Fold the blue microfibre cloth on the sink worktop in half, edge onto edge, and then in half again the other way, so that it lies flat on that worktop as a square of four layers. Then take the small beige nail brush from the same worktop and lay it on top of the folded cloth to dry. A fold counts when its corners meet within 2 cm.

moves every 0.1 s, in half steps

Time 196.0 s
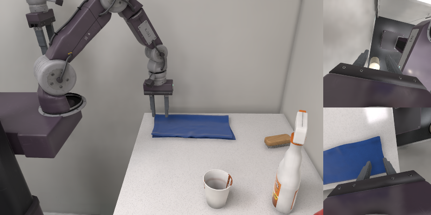C529 R493640482500600500401500513042e462520461 L388573504500600500487500401059e342501459

R495526496
R493550495
R495550496
R496536499
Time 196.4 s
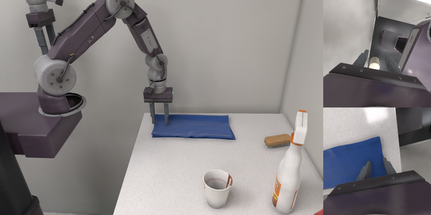C529 R493649481500600500401500513042e465525464 L388573504500600500487500401059e342501459

R496526499
R498518499501500498487
R503510497
R510506497500500500490
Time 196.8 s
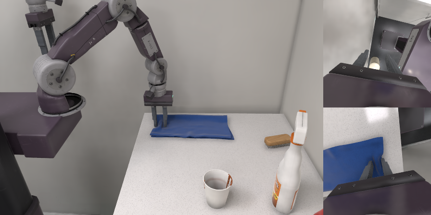C529 R493652481501600500401501512029e467528465 L387573504500600500487500401059e342501459

R516506497500500500490
R518506496500500500490
R517506496500500500490
R512506496500500500490
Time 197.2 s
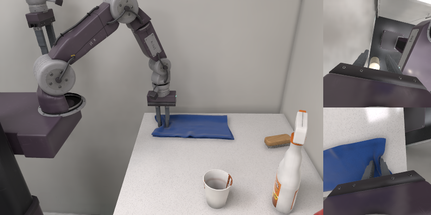C529 R496652481500600500401500512022e468529464 L388573504500600500487500401059e342501460

R507506498500500500490
R504500500500500500490
R510476497500500500490
R516454497500500500494
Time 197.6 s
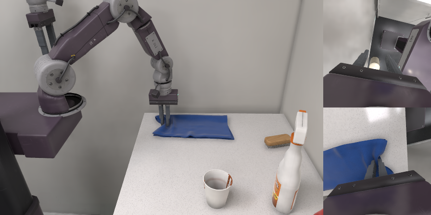C529 R499649480500600500401500512009e468528463 L388573504500600500487500401059e342501460

R511460498500500500494
hold
hold
R498498499
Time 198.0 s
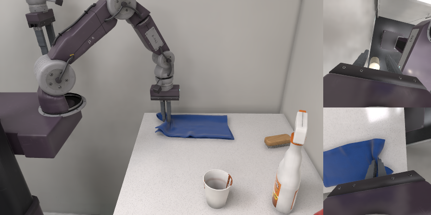C529 R500645480500600500401500512008e467525461 L388573504500600500487500401059e342501459

hold
hold
hold
hold
R511472498
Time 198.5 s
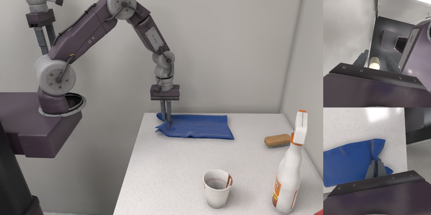C529 R500645480500600500401500512008e467525461 L388573504500600500487500401059e342501459

R526448495
R536436494
R543436493
R559440492501500498500
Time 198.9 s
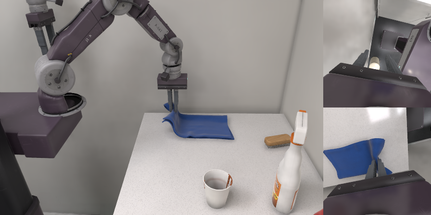C529 R509632479500600501401500512008e465521458 L388573504500600500487500401059e342501459

R570446490500500496500
R581460488501500492500
R588478488502500488500
R587506490503498486500
